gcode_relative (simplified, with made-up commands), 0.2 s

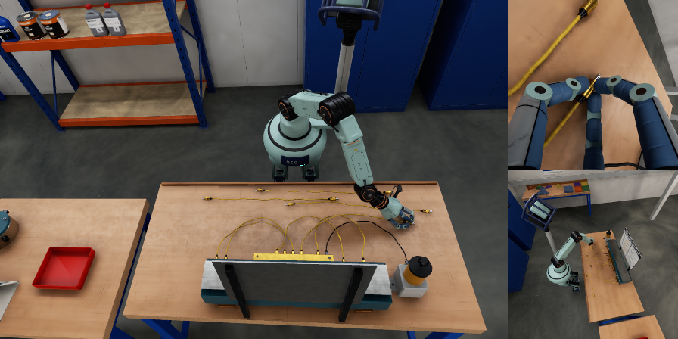R 460 457 18, 18 75 -63, 92 10 39, 9, tips 0 -14 145, 8 5 144, -11 8 146. Base. Camera 1204 -18 1310, -62 -11 -78, -6 99 -10

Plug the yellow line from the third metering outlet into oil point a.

G91 G1 X-5.5 Y-1.6 Z7.9 A0.0 B0.1 C1.0 S5.3
M100 (index) -0.2 0.2 0.9
M100 (middle) -0.8 0.3 1.0
